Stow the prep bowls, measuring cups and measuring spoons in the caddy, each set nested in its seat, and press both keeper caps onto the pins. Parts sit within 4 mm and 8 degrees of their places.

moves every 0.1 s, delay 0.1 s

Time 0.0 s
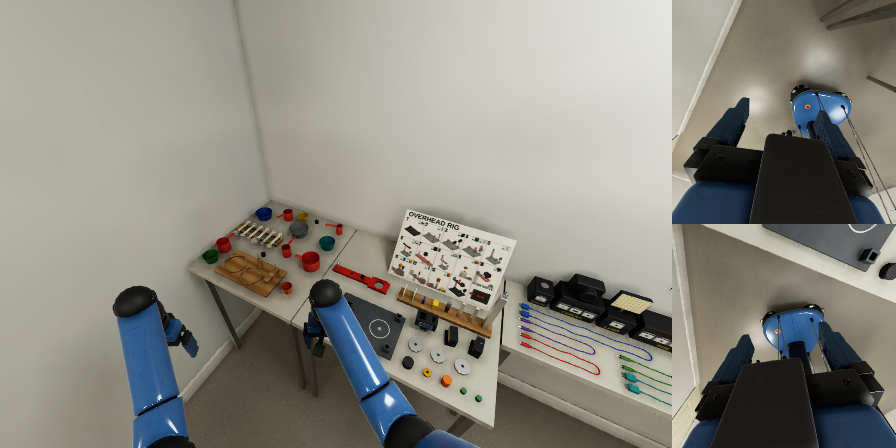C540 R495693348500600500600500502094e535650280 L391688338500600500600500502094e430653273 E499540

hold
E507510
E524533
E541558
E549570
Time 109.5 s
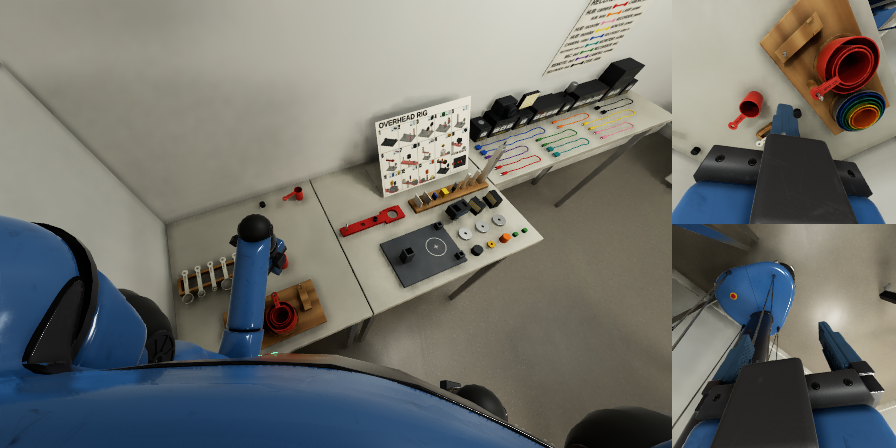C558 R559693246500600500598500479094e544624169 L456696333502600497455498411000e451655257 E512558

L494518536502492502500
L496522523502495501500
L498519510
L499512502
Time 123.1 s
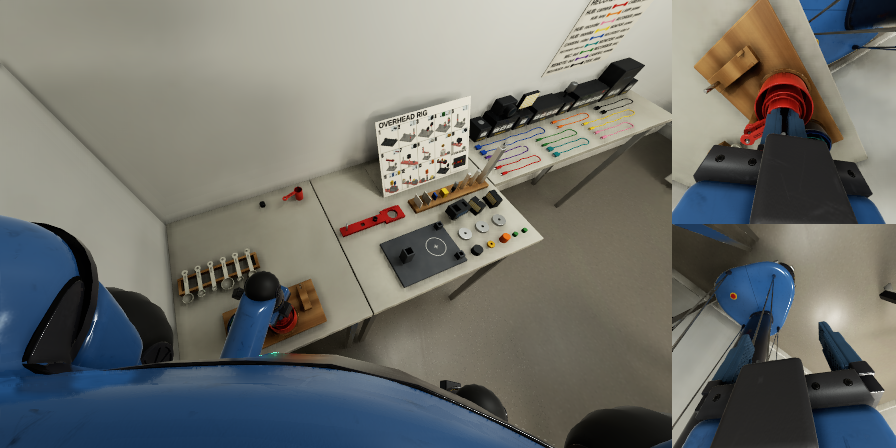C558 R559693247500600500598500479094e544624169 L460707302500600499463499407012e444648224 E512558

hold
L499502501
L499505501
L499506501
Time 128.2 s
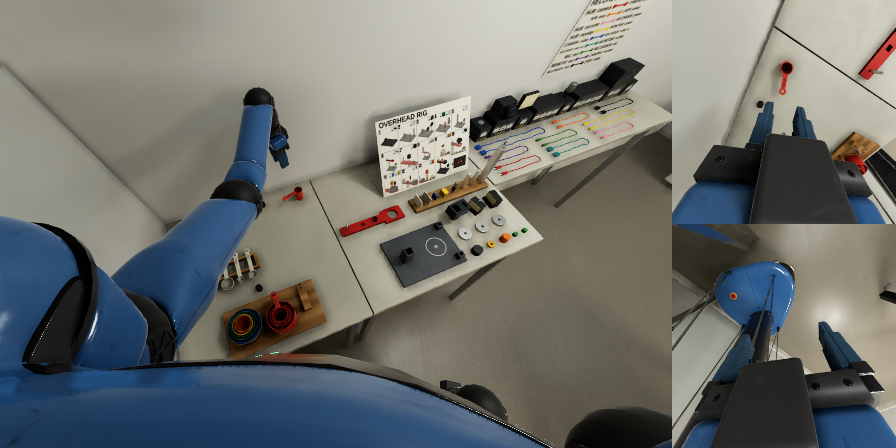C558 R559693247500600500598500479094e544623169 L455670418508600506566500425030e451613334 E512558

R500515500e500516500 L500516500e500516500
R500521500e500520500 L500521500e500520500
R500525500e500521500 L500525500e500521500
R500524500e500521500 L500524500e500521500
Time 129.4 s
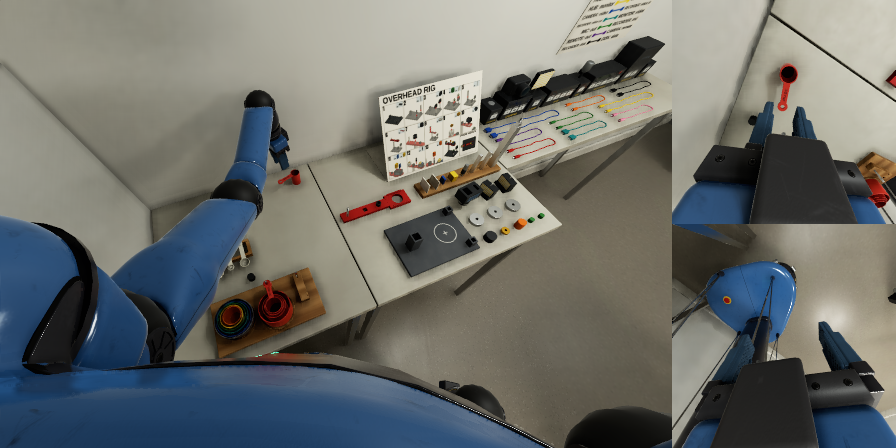C558 R559695246500600500598500479094e544623169 L455671418508600506566500425030e451612334 E512558

R500520500e500521500 L500520499e500521500
R500519500e500520500 L500519500e500520500
R500515500e500519499 L500515500e500520500
R500508500e500513499 L500508500e500514500
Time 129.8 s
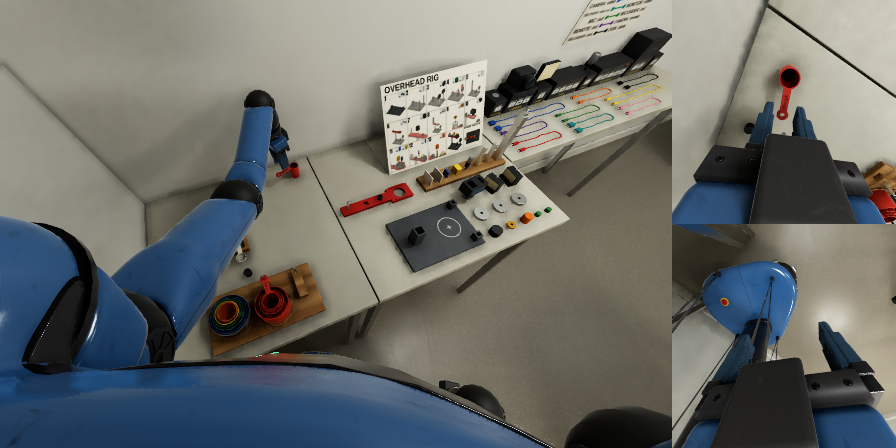C558 R559694247500600500598500479094e544623169 L455671418508600506566500425030e451612334 E512558

hold
hold
hold
hold
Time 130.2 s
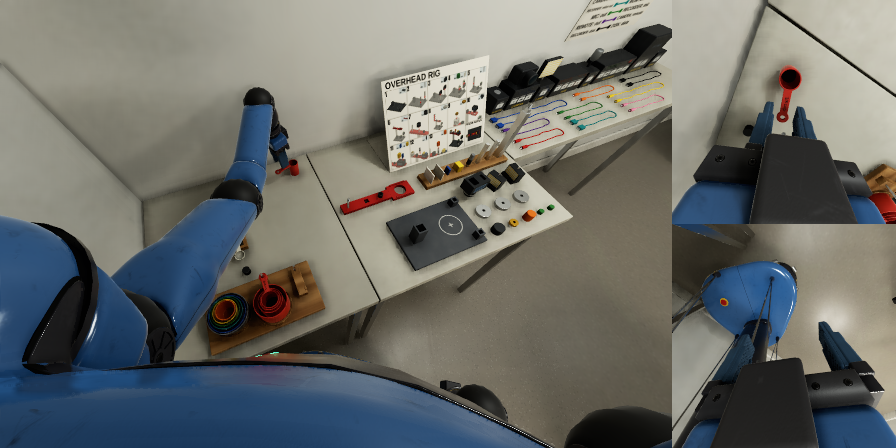C558 R559693246500600500598500479094e544624169 L455669418508600506566500425030e451613334 E512558

L501504499
L502508499
L501512500
L501514500
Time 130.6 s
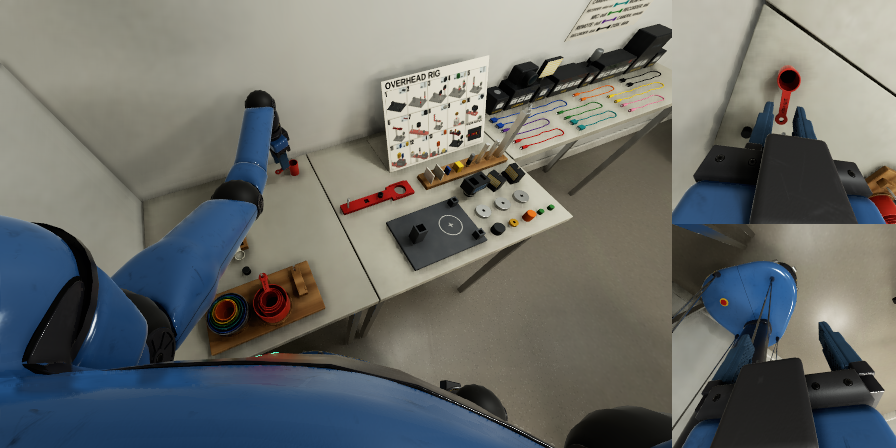C558 R559693246500600500598500479094e544624169 L455672418508600506566500425030e451614334 E512558

L501511500
L501507500
hold
L500501500
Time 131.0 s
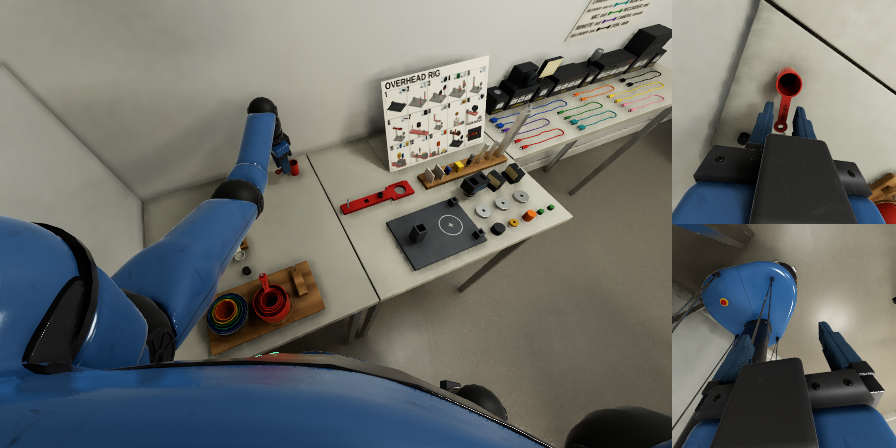C558 R559693246500600500598500479094e544624169 L455676418508600506566500425030e451613334 E512558

L500500500500500500492
hold
hold
hold
L500500500500500500492
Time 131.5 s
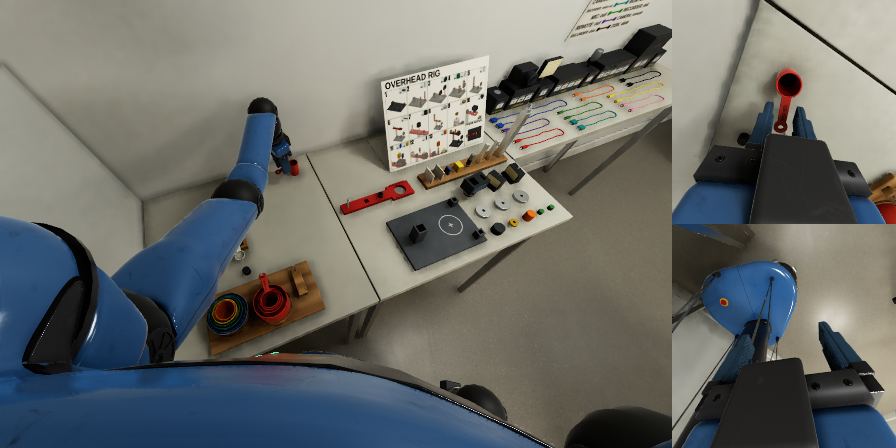C558 R559693246500600500598500479094e544624169 L455676418508600506566500425026e451613334 E512558

L500500500500500500492
L500499500500500500492
L500499500500500500494
hold
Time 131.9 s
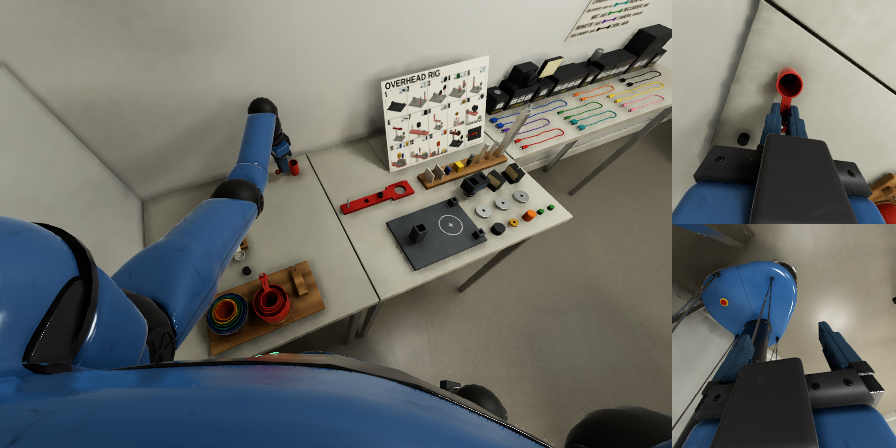C558 R559693246500600500598500479094e544624169 L455676418508600506566500425013e451613334 E512558

hold
L500500500500500500495
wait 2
R500499500
R500497500 L500497499
R500492500e500492500 L500491499e500494499
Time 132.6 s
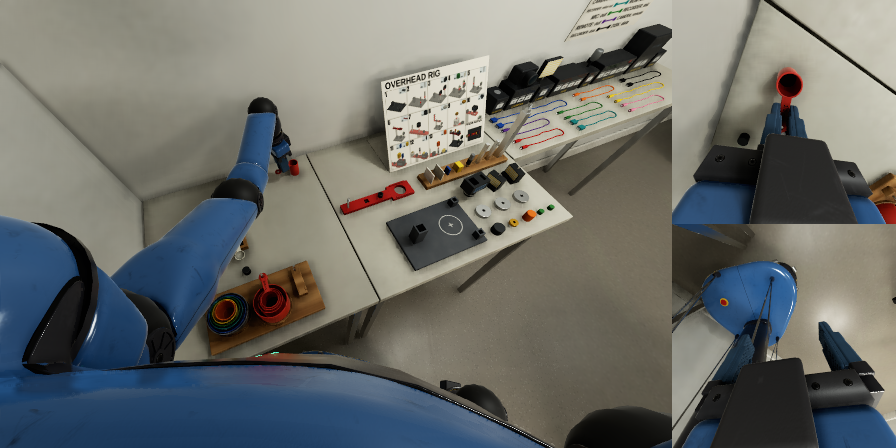C558 R559693247500600500598500479094e544624169 L455676418508600506566500425012e451613335 E512558

R500486500e500484500 L500485500e500485499
R500481499e500480500 L500480500e500480500
R500476499e500480499 L500477500e500481499
R500476500e500480500 L500477500e500482499
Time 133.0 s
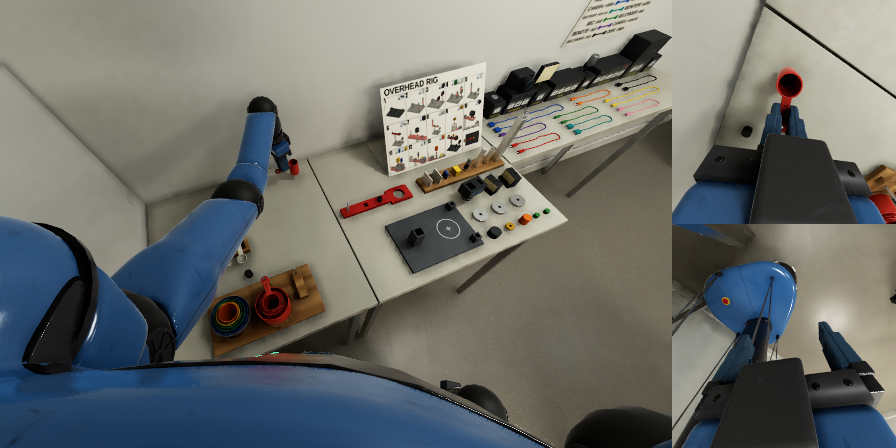C558 R559692246500600500598500479094e544625169 L455675418508600506566500425012e451614334 E512558

R500478500e500481500 L500478500e500482499
R500481500e500481500 L500481500e500482499
R500483500e500481500 L500483500e500482499
R500482500e500481501 L500481500e500482499
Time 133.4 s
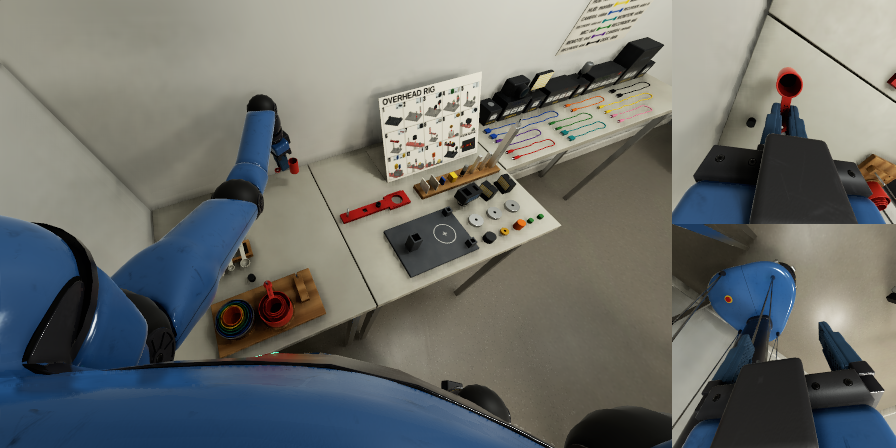C558 R559691246500600500598500479094e544624168 L455674418508600506566500425012e451614334 E512558

R500482500e500481501 L500481500e500482499
R500482500e500481500 L500482500e500482499
R500481500e500481500 L500481500e500482499
R500481500e500481500 L500481500e500482499
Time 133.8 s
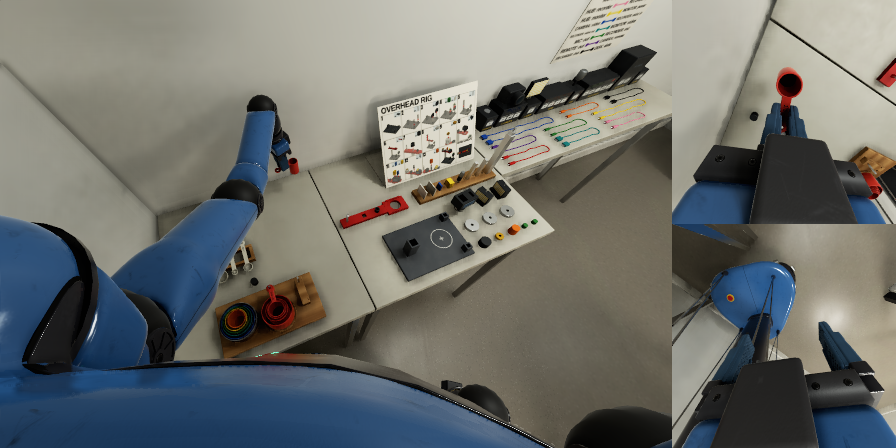C558 R559691246500600500598500479094e544624168 L455675418508600506566500425012e451614334 E512558

R500482500e500481500 L500481500e500482499
R500483500e500481500 L500482500e500482499
R500481500e500481500 L500481500e500482499
R500481500e500481500 L500482500e500482499
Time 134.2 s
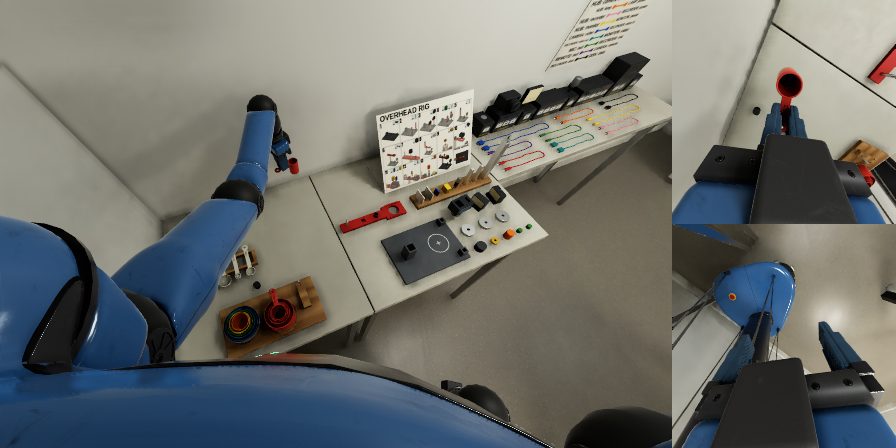C558 R559691246500600500598500479094e544624168 L455675418508600506566500425012e451614334 E512558

R500482500e500481500 L500482500e500482499
R500482500e500481500 L500481500e500482499
R500482500e500481500 L500481500e500482499
R500485500e500481501 L500485500e500482499
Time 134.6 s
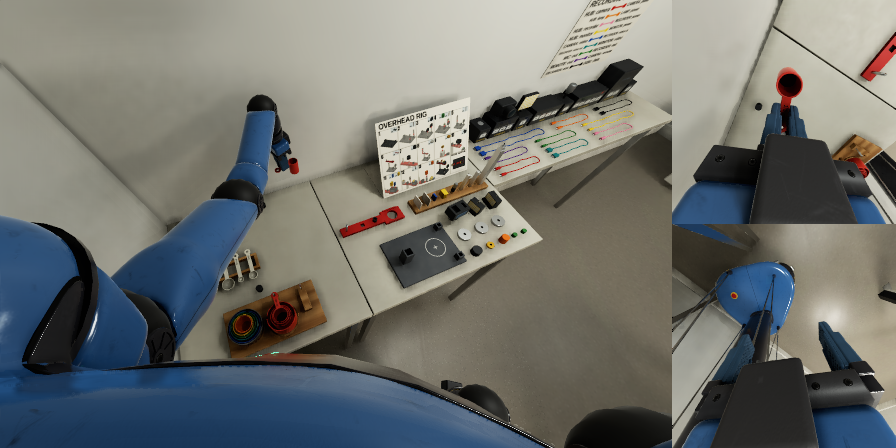C558 R559691246500600500598500479094e544624168 L455674418508600506566500425012e451614334 E512558

R500491500e500485501 L500491500e500484500
Re500492500 Le500493500
R500499500 L500499500
hold
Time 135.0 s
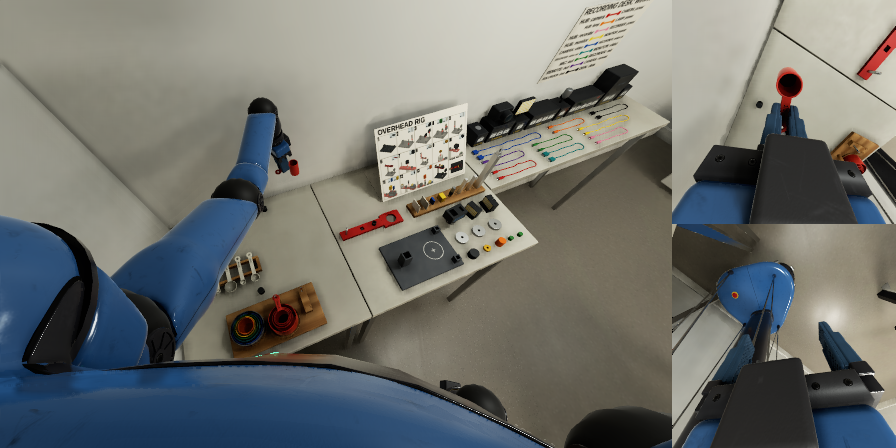C558 R559693247500600500598500479094e544624169 L455677418508600506566500425012e451613335 E512558

hold
L500499499
L500500497501501500500
L499501493500503500500
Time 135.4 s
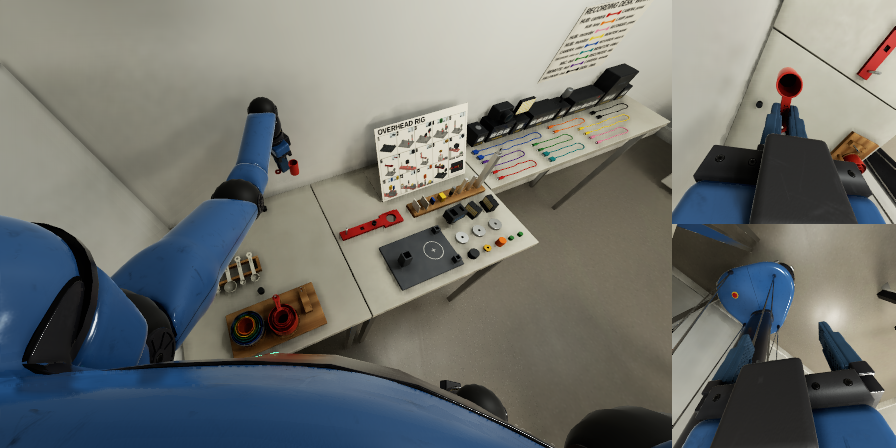C558 R559693247500600500598500479094e544624169 L455676418508600506566500425012e451613334 E512558

L500502487500507500500
L500503481500510501500
L500505473499513501500
L500505467499516501500
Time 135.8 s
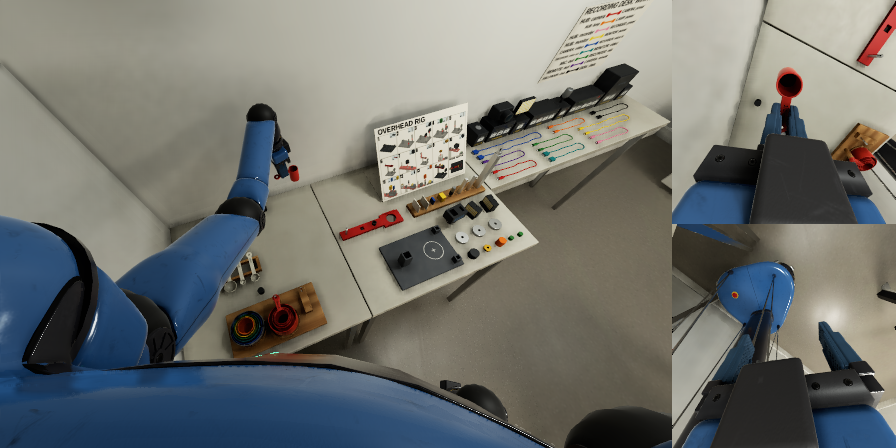C558 R559693246500600500598500479094e544624169 L455677411507600506556501417012e451621329 E512558

L501506464500517501500
L501507464500518501500
L501507463499518501500
L501506462499518501500
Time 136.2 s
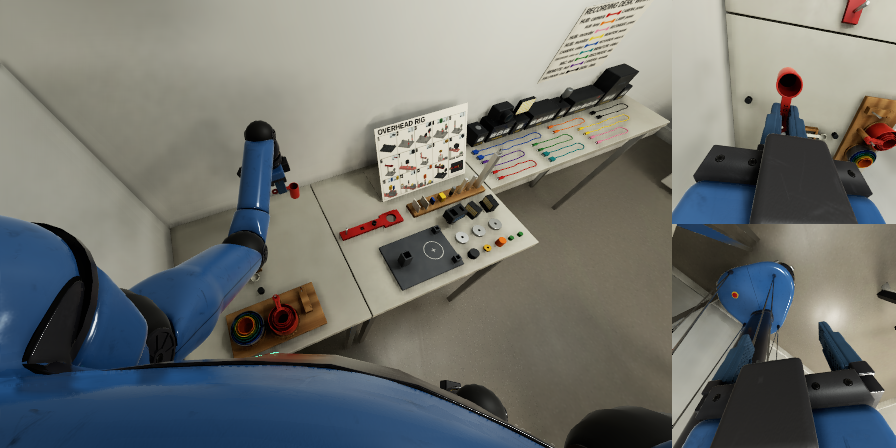C558 R559693247500600500598500479094e544624169 L456680395507600504532501405012e452634316 E512558

L501506462499518501500
L501506463499518501500
L501505465499518501500
L500505466499518500500
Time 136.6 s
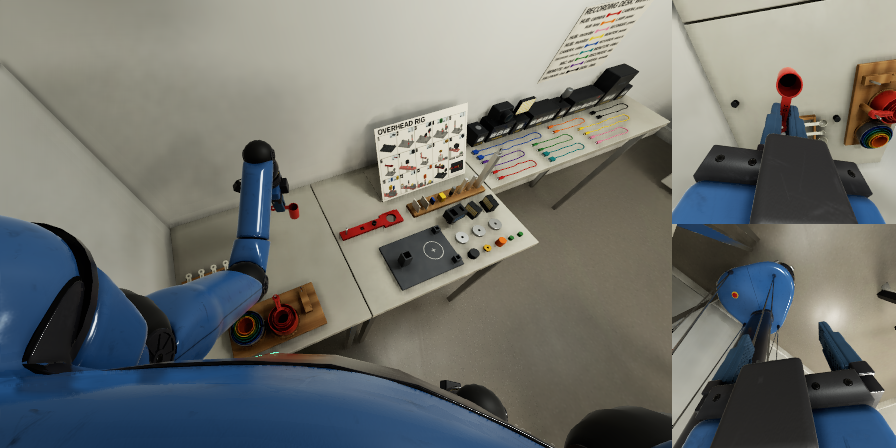C558 R559693247500600500598500479094e544624169 L456683379506600501505501400012e452643302 E512558

L500506466500518500500
L500507466501518500500
L500508465501518501500
L500508465502518501500
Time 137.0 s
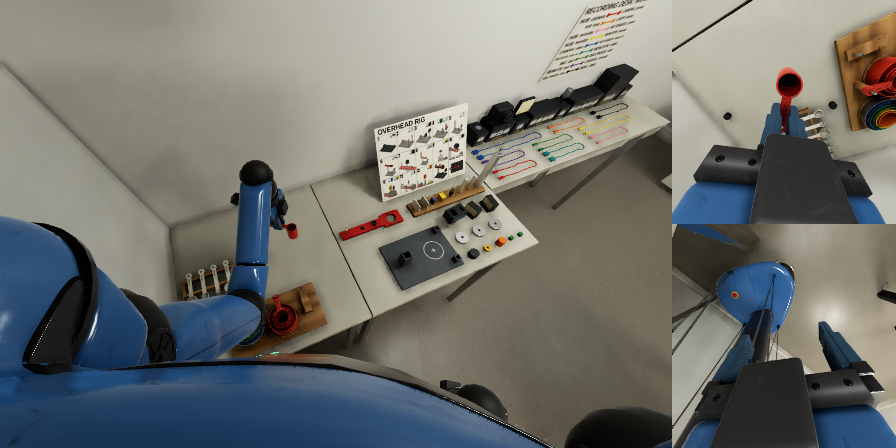C558 R559693247500600500598500479094e544624169 L456686363506600501477502403012e452650288 E512558

L501507467502518500500
L501505469501517500500
L501506467500517500500
L500507464499518501500
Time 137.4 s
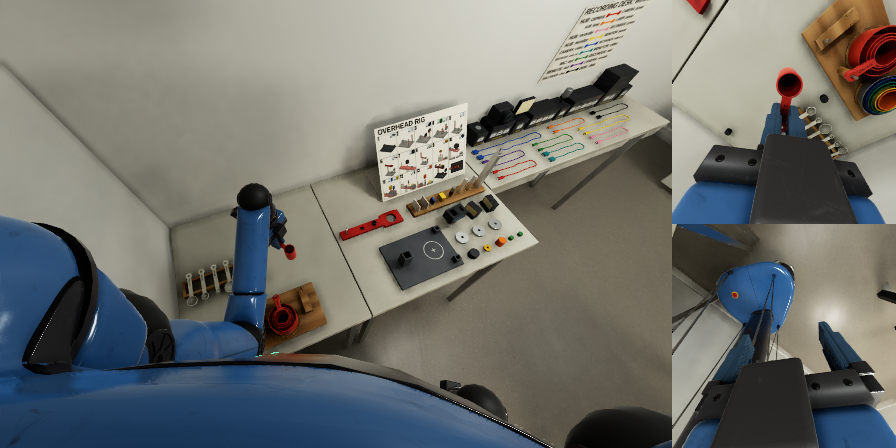C558 R559693247500600500598500479094e544624169 L457689349505600502451504413012e452653273 E512558

L499507464499518501500
L499506464499518500500
L499507464498518500500
L499508464497518500500
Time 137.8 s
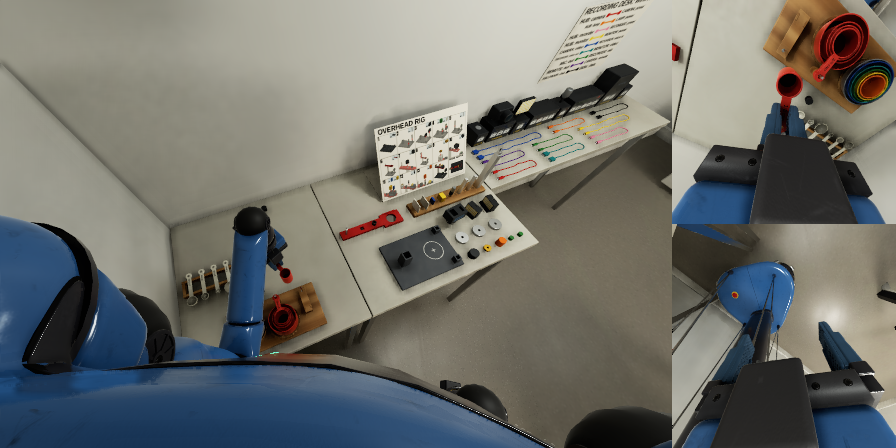C558 R559693247500600500598500479094e544624169 L456692332505600499429503430012e452655258 E512558

L499508465496517500500
L499508467496516500500
L499508471497515499500
L500508475497512499500
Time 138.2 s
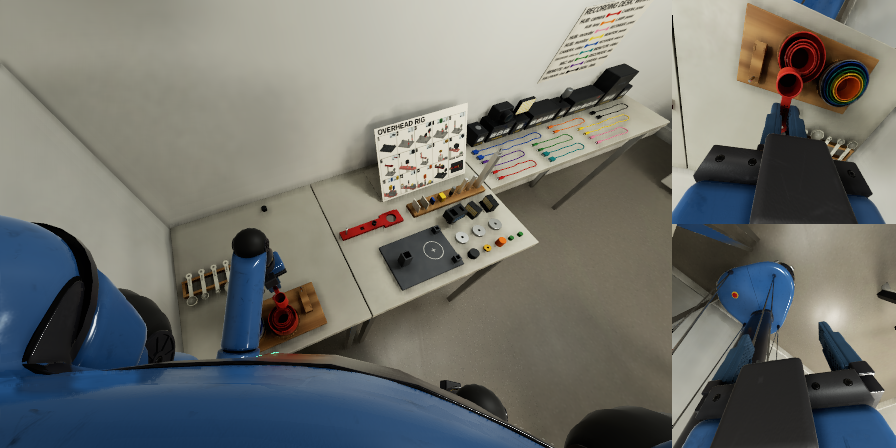C558 R559693247500600500598500479094e544624169 L456695317504600493413500451012e451654245 E512558

L500507483498508500500
L500506490499505500500
hold
L500501499
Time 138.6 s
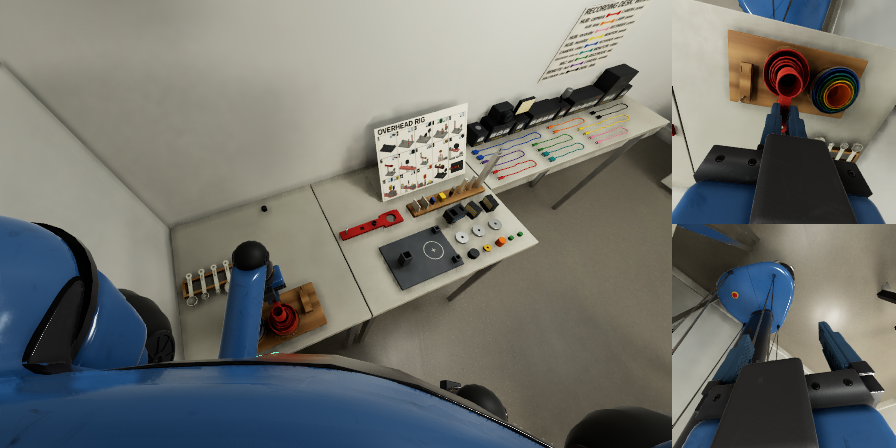C558 R559693247500600500598500479094e544624169 L456698310503599490408499461012e451652238 E512558

hold
hold
hold
L501501500
L502504501498499500500
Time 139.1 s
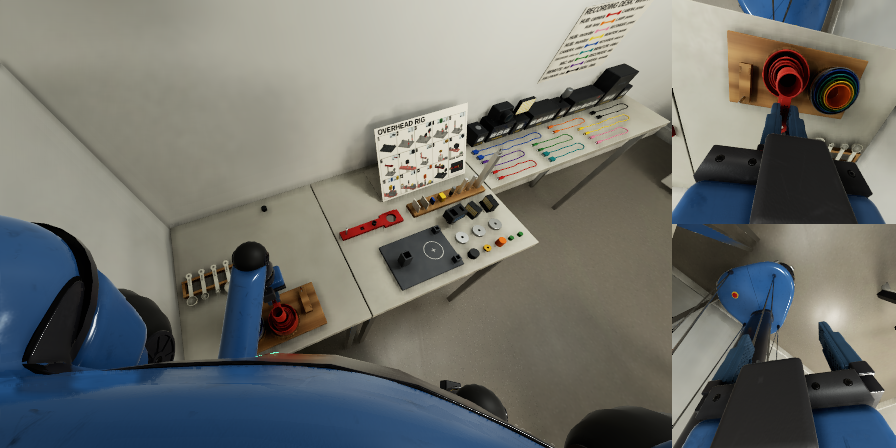C558 R559693247500600500598500479094e544624169 L456699310504599490408499461012e451652237 E512558

L501507500
L501509500498499501500
L500509500
L500507500
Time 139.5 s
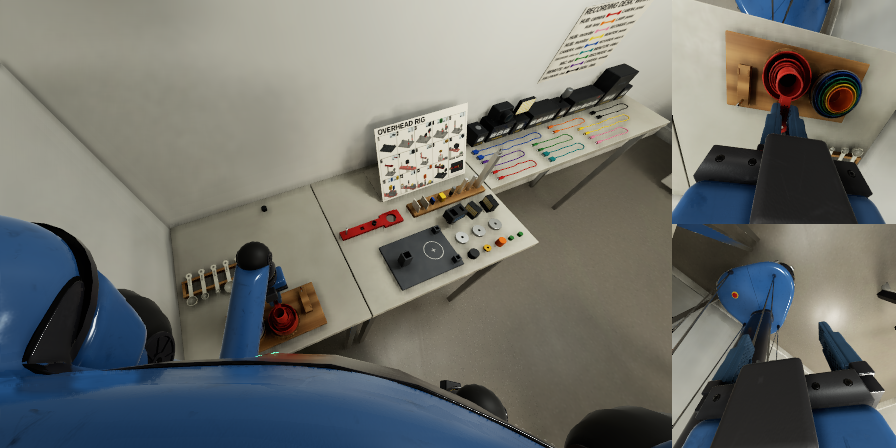C558 R559693247500600500598500479094e544624169 L457702310503599487409497460012e450653238 E512558

hold
hold
hold
L501503499
hold
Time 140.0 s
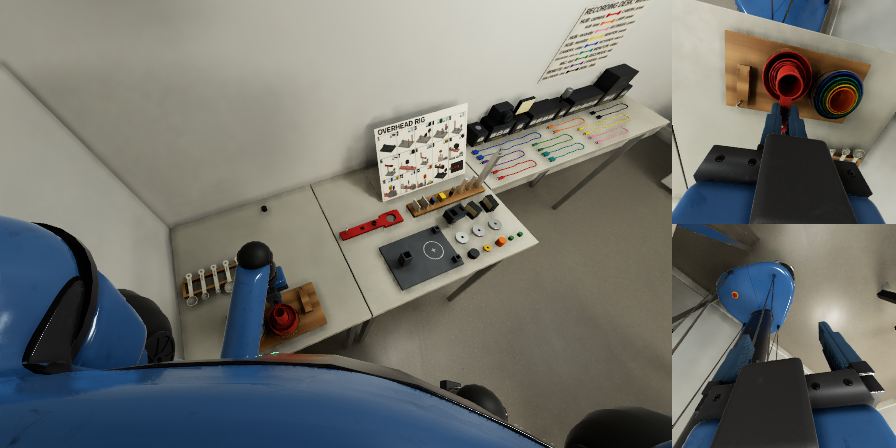C558 R559693247500600500598500479094e544624169 L457703311503599486409497460012e451653239 E512558

hold
hold
L500500499
L500498499502500501500
L500496499504500502500
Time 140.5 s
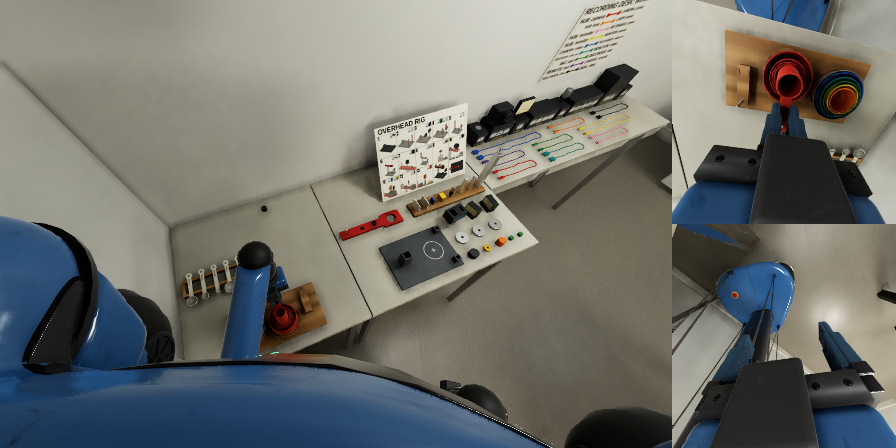C558 R559693247500600500598500479094e544624169 L457703311503599487409497460012e450653239 E512558

L501495500505500502500
L500496500504500502500
L499498500503499501500
L499502500
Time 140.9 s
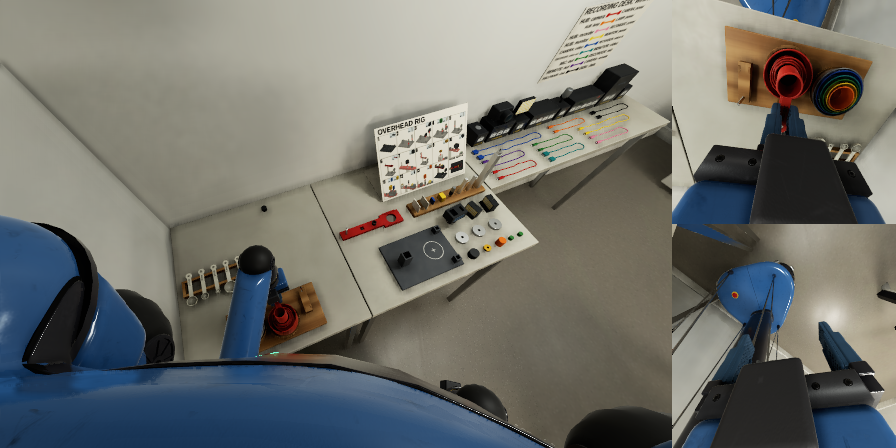C558 R559693247500600500598500479094e544624169 L457701310500600493409497459012e449652236 E512558

L499504500
L500505499
L501505499
L500503499
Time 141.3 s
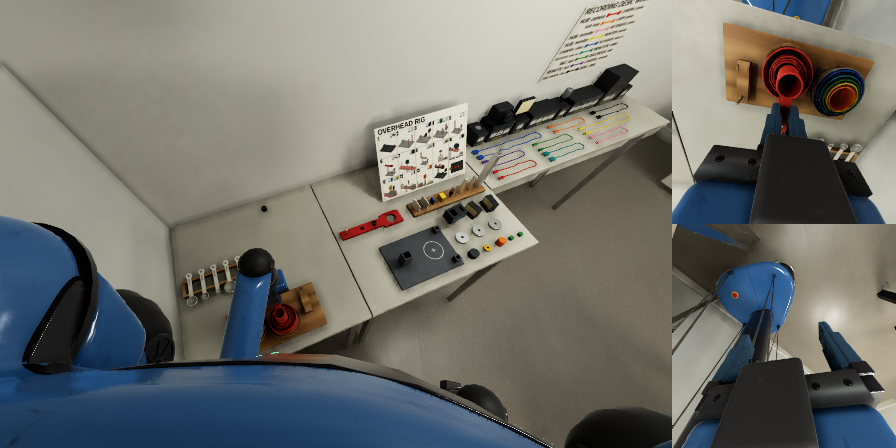C558 R559693247500600500598500479094e544624169 L457702310500600494409497459012e449652234 E512558

L500501499
hold
hold
hold
hold
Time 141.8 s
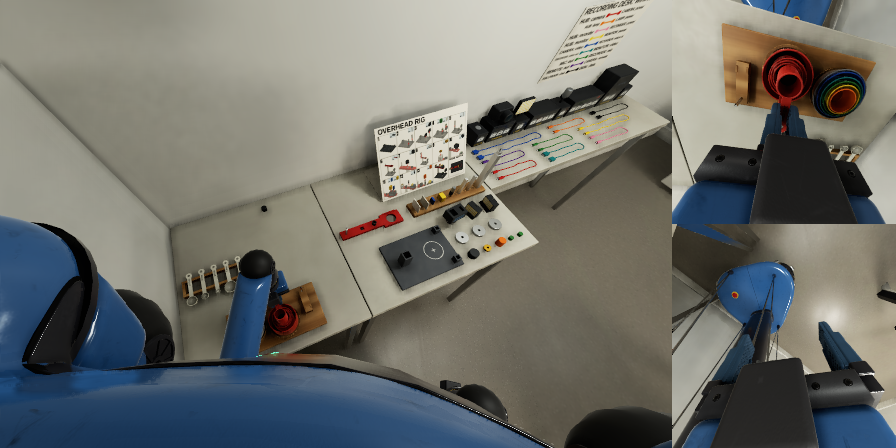C558 R559693247500600500598500479094e544624169 L457703310500600494409497459012e449652234 E512558

L500505500
L500511500
L500514500
L500515500501500501500
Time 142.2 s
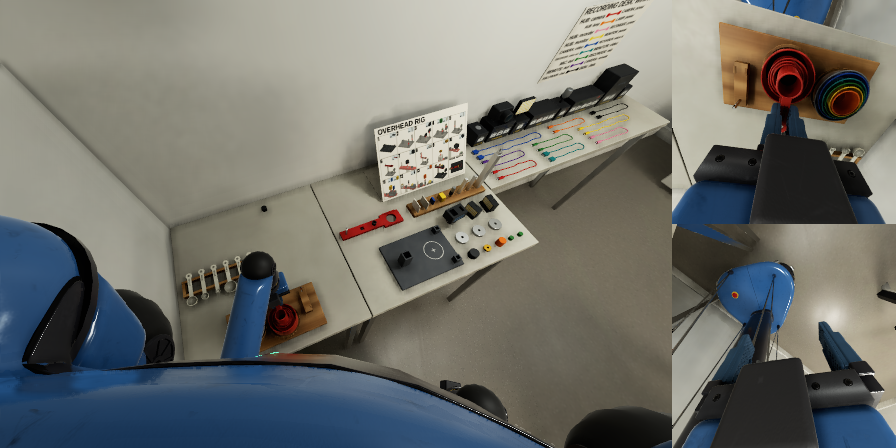C558 R559693247500600500598500479094e544624169 L457707310500600494409497459012e449651234 E512558

L500513501
L500509501
L500505500
L500501500
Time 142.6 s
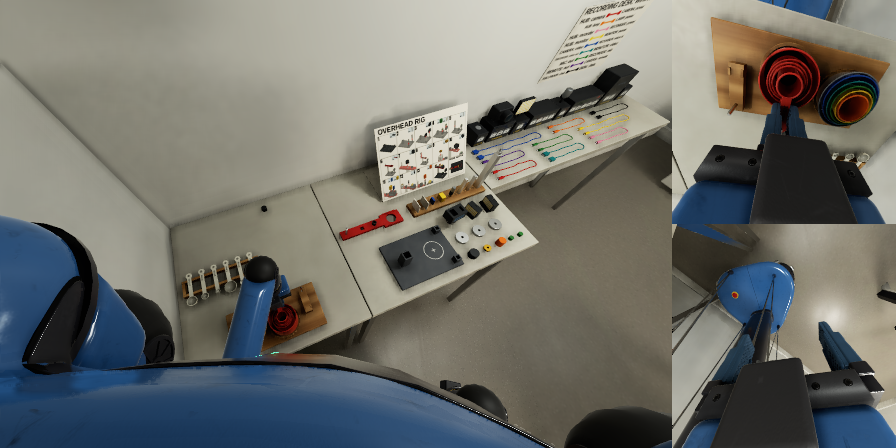C558 R559693247500600500598500479094e544624169 L457712310499600495409497459012e449651234 E512558

hold
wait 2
L500501500
L499503500500500500514
L500502500499500500509
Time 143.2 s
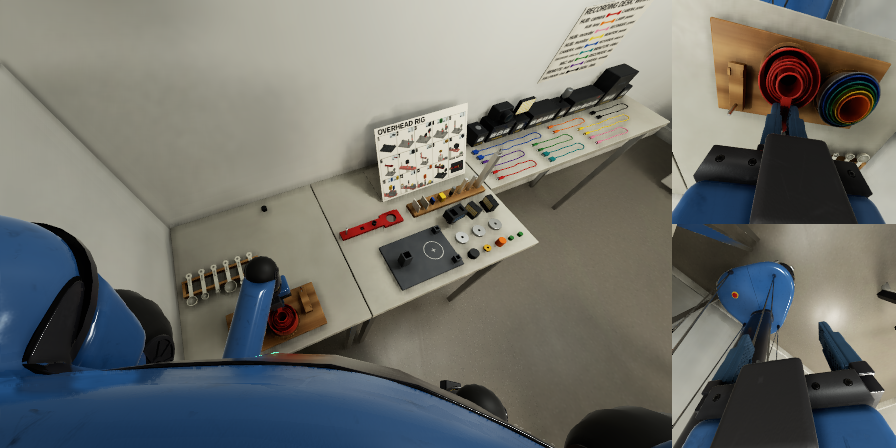C558 R559693247500600500598500479094e544624169 L457712310499600495409497459012e449651234 E512558

hold
hold
hold
hold
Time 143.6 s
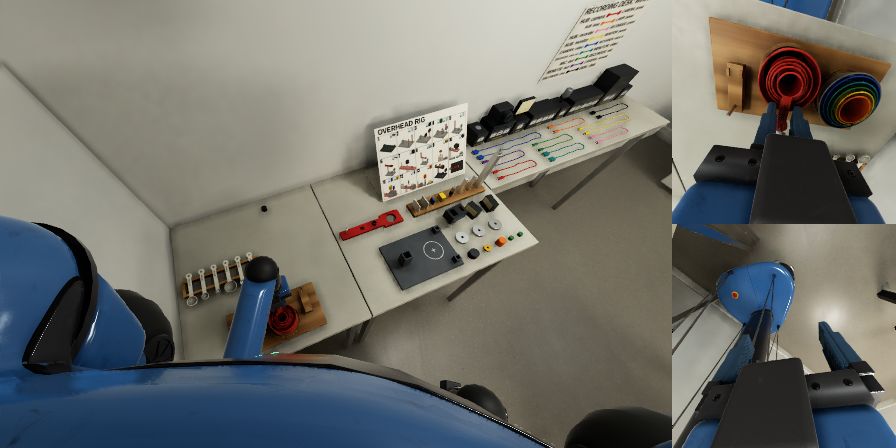C558 R559693247500600500598500479094e544624169 L457713310499600494409496459021e449652234 E512558

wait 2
L500493500
L499487500501498500509
L498485502501493500500
L496486504501488501500
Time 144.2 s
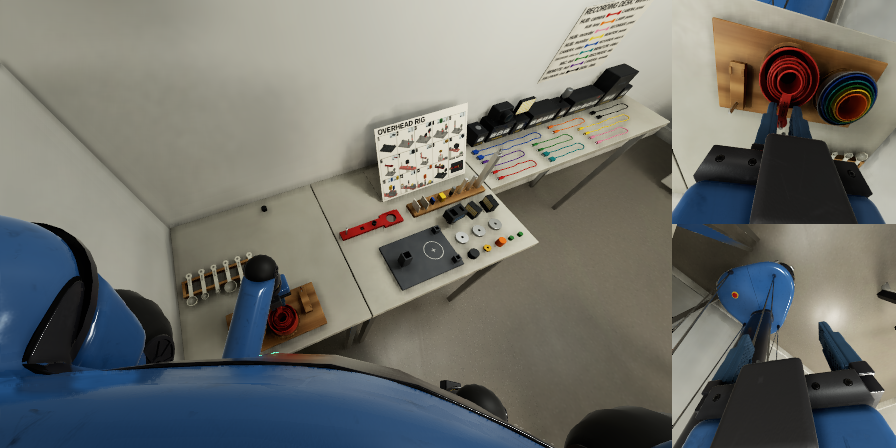C558 R559693247500600500598500479094e544624169 L457710310499600495410497457021e449651234 E512558

L495489507501484501500
L494493507501482501500
L494495508501482501500
L494497509501482501500
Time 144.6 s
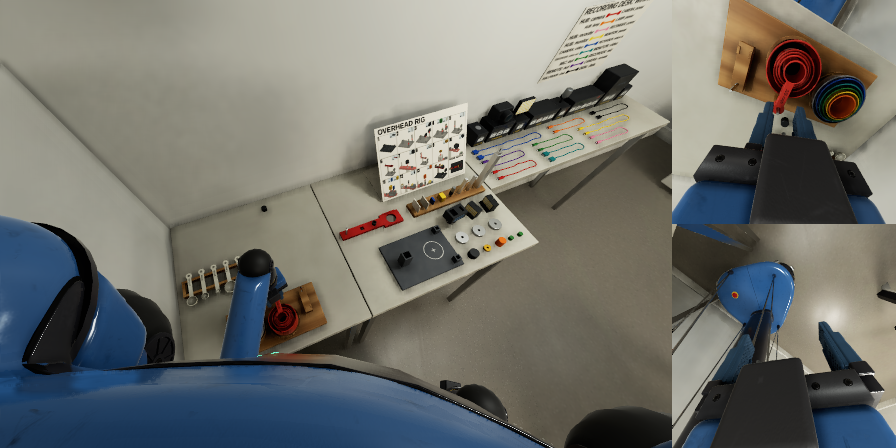C558 R559693247500600500598500479094e544624169 L455705313499600496422497438030e450652235 E512558

L493499508501481501500
L493499508502481501500
L492499508502482501500
L491500507501482501500
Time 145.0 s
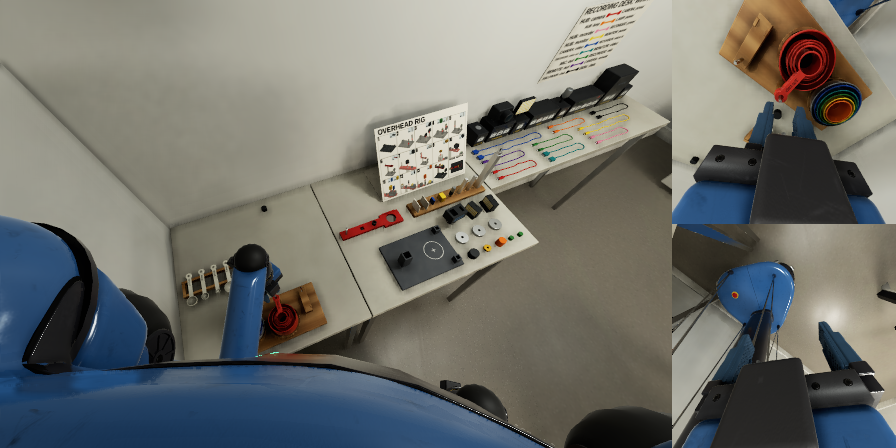C558 R559693247500600500598500479094e544624169 L452704316498600498443497418030e451653238 E512558

L491500507501482501500
L492500507502482501500
L492500507502482500500
L491500507502481500500
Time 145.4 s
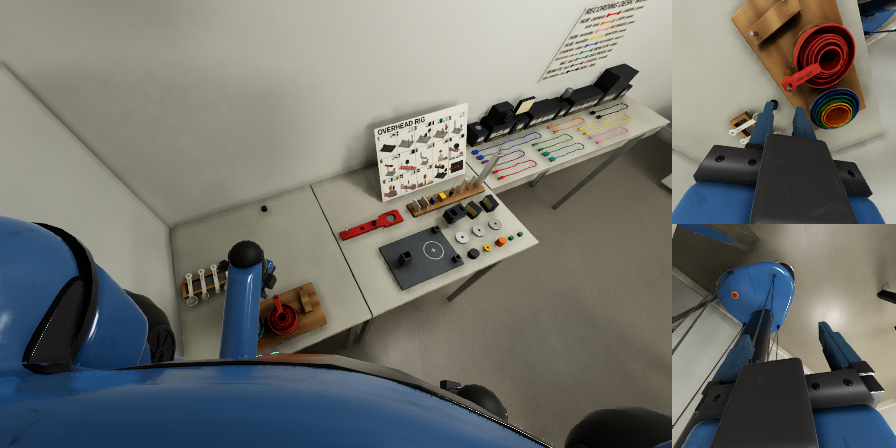C558 R559693247500600500598500479094e544624169 L448704319498600500468499405030e452653240 E512558

L491499506502481501500
L491500505501482500500
L491500505501482500500
L491500505502482500500
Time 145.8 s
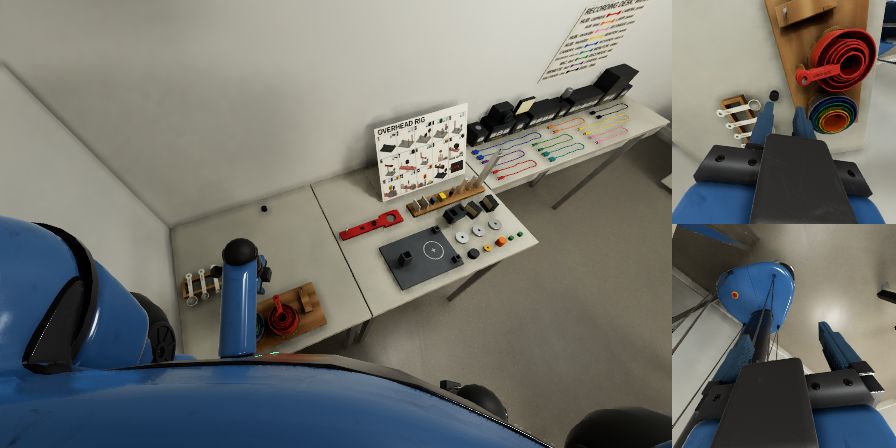C558 R559693247500600500598500479094e544624169 L444704322498600501497501400030e453653242 E512558

L491500506502482500500
L491499506502481500500
L491499506502482500500
L490500506502482500500
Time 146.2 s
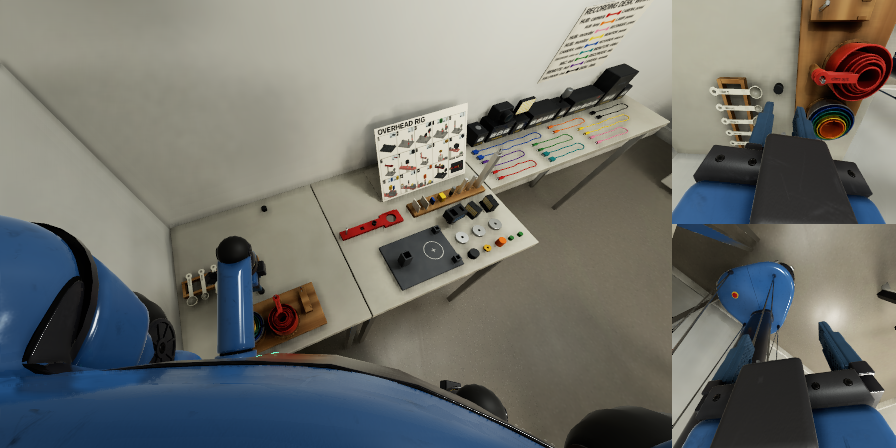C558 R559693247500600500598500479094e544624169 L439704325497600503526504403030e454654244 E512558

L489501505502481500500
L489501505502482499500
L489500505502482499500
L489499505501482499500
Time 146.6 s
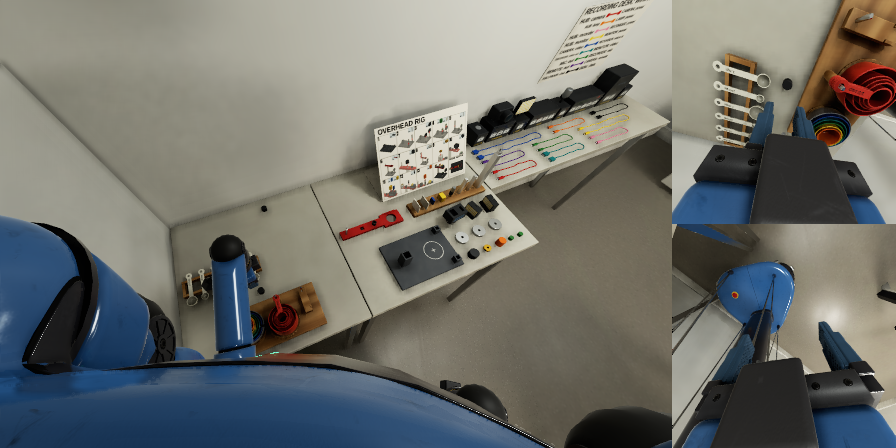C558 R559693247500600500598500479094e544624169 L435704327497600505552506415030e454654246 E512558

L489499506501482499500
L488500506502482500500
L488500505502481500500
L490500504502481499500
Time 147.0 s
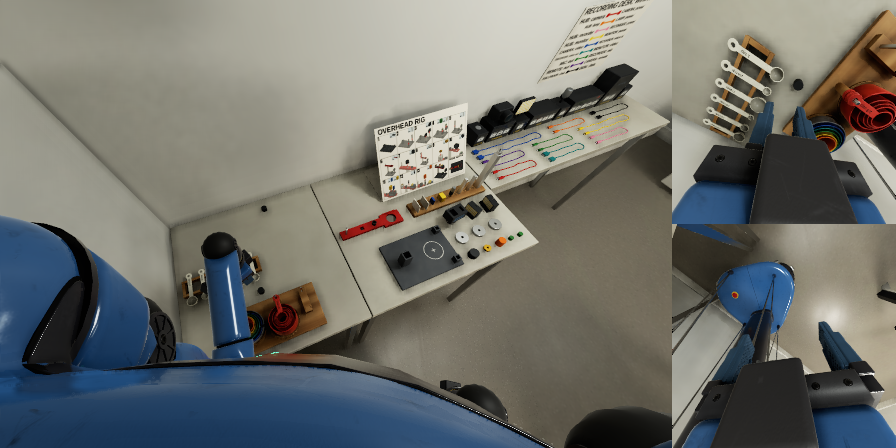C558 R559693247500600500598500479094e544624169 L430704329496600507574507433030e454654249 E512558

L490500503502482499500
L489500503502482499500
L489500503502482499500
L489500503502482498500
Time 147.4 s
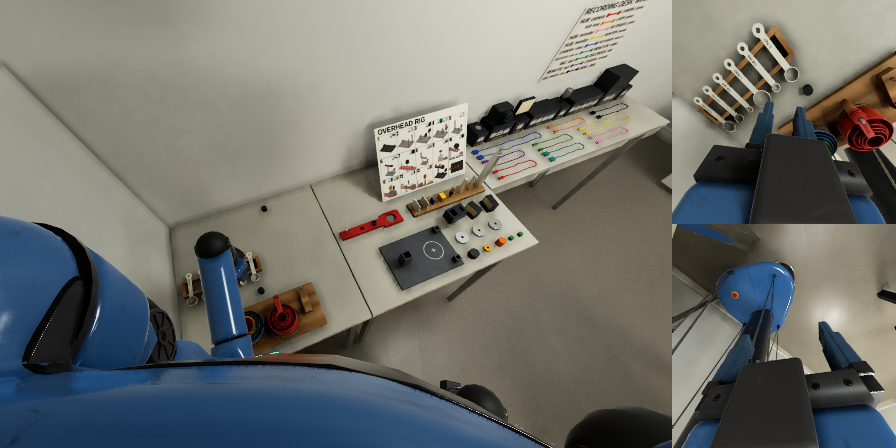C558 R559693247500600500598500479094e544624169 L425704331496600509590508457030e454654251 E512558

L489499503502482498500
L489499504502482499500
L488500503502482499500
L488501502502482498500
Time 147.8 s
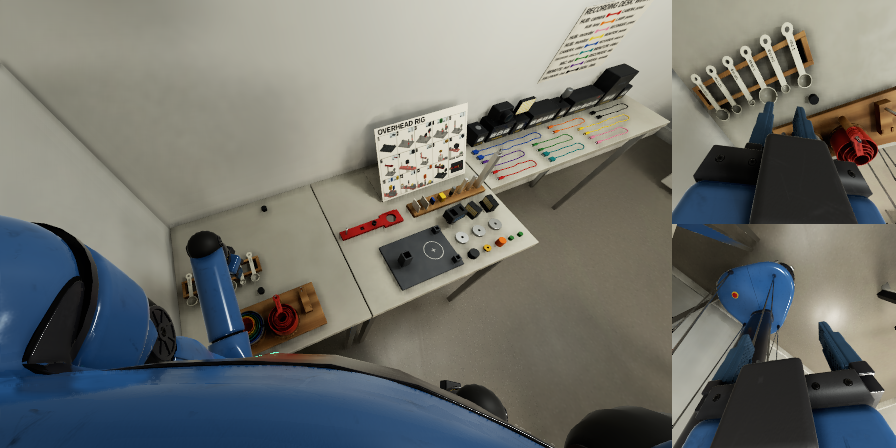C558 R559693247500600500598500479094e544624169 L420704332495599511599506484030e454655253 E512558

L488503502503482498500
L488505502503482498500
L488508502502482498500
L488511503502482498500
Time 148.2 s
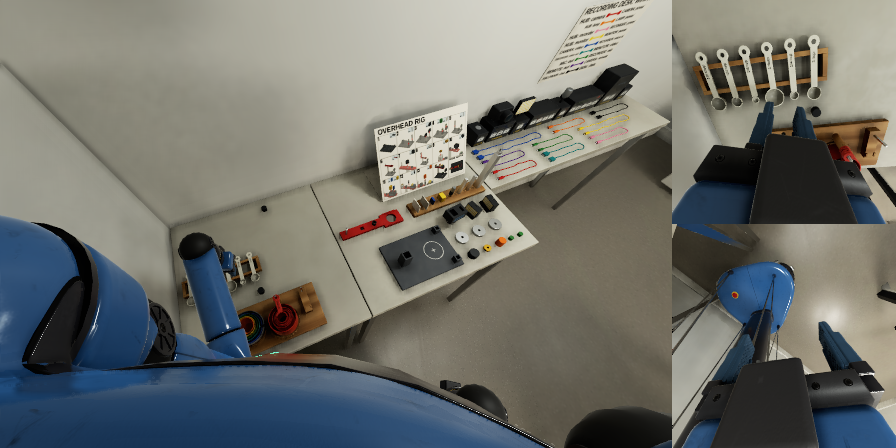C558 R559693247500600500598500479094e544624169 L414706333495599513599503513030e453655255 E512558

L490517502502485498500
L493521501501488499500
L496518499501493500500
L498513499501497500500
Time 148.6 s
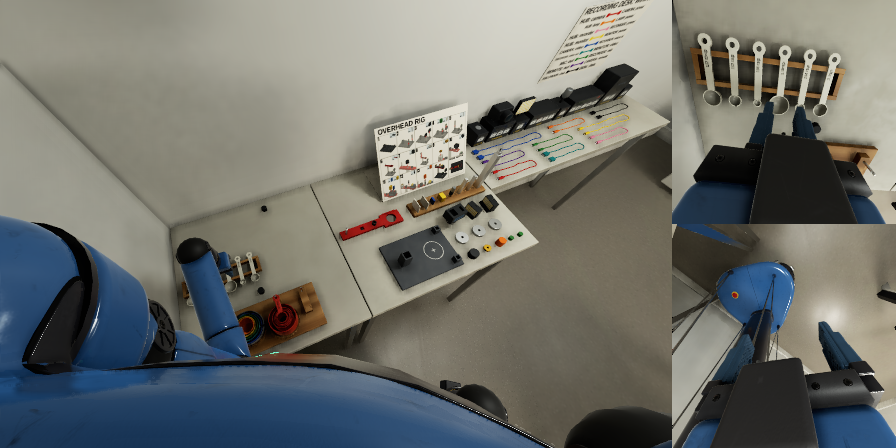C558 R559693247500600500598500479094e544624169 L410713334495599514593500536030e452655256 E512558

L499506499
L500501500
hold
L500500500
hold
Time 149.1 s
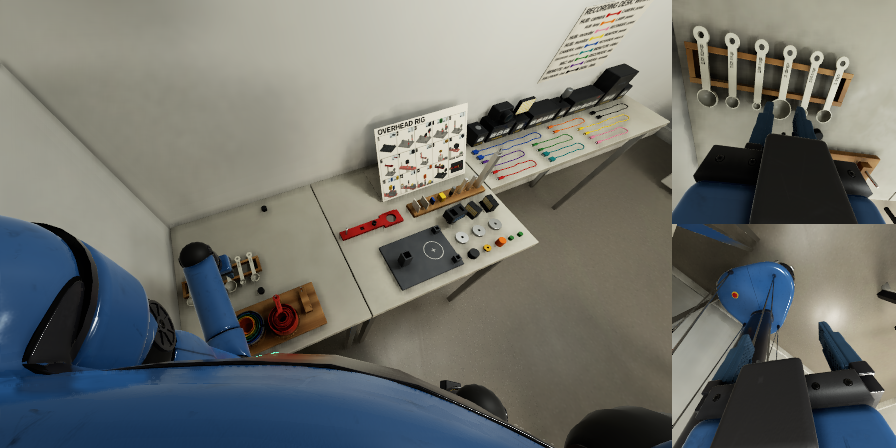C558 R559693247500600500598500479094e544624169 L409717334495599515592499538030e453655256 E512558

hold
L498503505
L495506511
L491512520499500500500
L488517527
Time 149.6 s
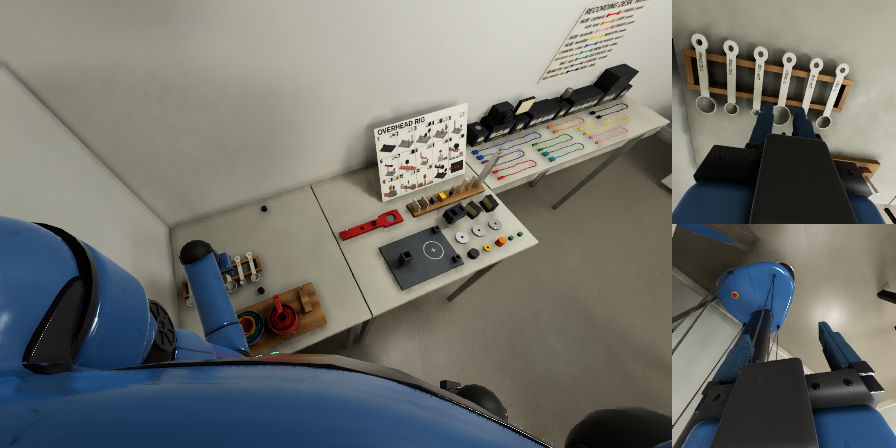C558 R559693247500600500598500479094e544624169 L408719338495599515592499538030e451655259 E512558

L490519523
L495519514
L499514506
L500508501
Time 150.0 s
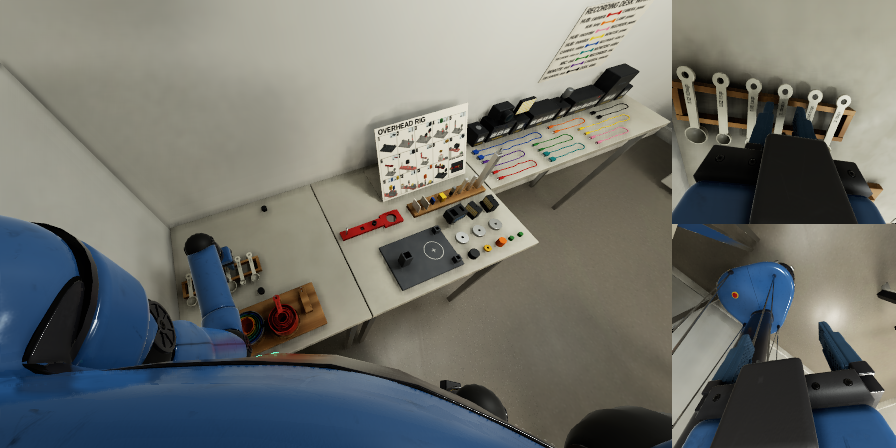C558 R559693246500600500598500479094e544624168 L405727346495599514592500538030e446654268 E512558

L500504499
L500501499
hold
L500500500500500500492
